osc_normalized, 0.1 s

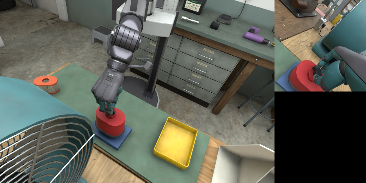R 781 111 158, 0 -1 -100, 99 -14 0, 9, tips 16 34 122, 24 60 122, 7 57 123, -8 28 65, -16 31 56. Camera 1111 240 610, -70 -10 -71, -28 95 13

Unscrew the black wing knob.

[0.000, 0.000, 0.000, 0.000, 0.005, 0.110, 1.00, 0.000, 0.000, 0.000, 0.000, 0.000, 0.000, 0.000, 0.000, 0.000, 0.000, 0.000, 0.000, 0.000, 0.000, 0.000]
